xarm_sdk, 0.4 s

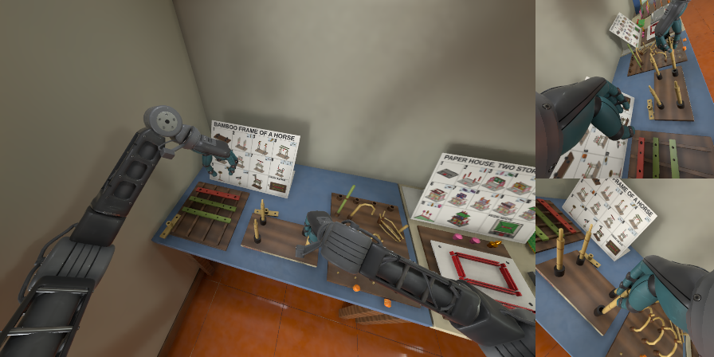R 472 -104 180, -1 0 -100, 100 9 -1, 6, tips 15 34 124, 24 54 126, 6 57 125, -10 41 61. L 621 193 281, -1 0 -100, -35 94 0, 36, tips 15 -21 124, 24 -72 125, 6 -72 125, -10 -40 66. Base. Camera 237 7 717, 64 6 -76, 9 -100 0
right.set_servo_cartesian([472.4, -104.1, 179.8, -179.7, -0.1, 94.9])
right.set_gripper_position(54)
right.move_thumb(15.3, 34.5, 124.3)
right.move_index(23.9, 53.8, 126.0)
right.move_middle(6.4, 57.4, 124.9)
right.move_ring(-10.1, 41.2, 61.4)
left.set_servo_cartesian([620.7, 193.2, 280.7, 179.9, -0.3, -159.5])
left.set_gripper_position(318)
left.move_thumb(14.7, -21.4, 124.3)
left.move_index(23.6, -72.2, 125.2)
left.move_middle(5.9, -72.3, 125.0)
left.move_ring(-9.9, -40.2, 66.1)
base.move(0.0, 0.0, 0.0)

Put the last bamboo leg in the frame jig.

right.set_servo_cartesian([475.5, -96.5, 175.6, -179.7, -0.1, 94.9])
right.set_gripper_position(0)
right.move_thumb(15.1, 38.7, 123.8)
right.move_index(23.9, 51.6, 124.9)
right.move_middle(6.3, 54.7, 123.6)
right.move_ring(-10.1, 41.2, 61.3)
left.set_servo_cartesian([620.7, 193.3, 280.8, 179.9, -0.3, -159.5])
left.set_gripper_position(317)
left.move_thumb(14.7, -22.1, 123.9)
left.move_index(23.6, -72.4, 125.3)
left.move_middle(5.8, -71.6, 124.7)
left.move_ring(-9.9, -39.8, 66.0)
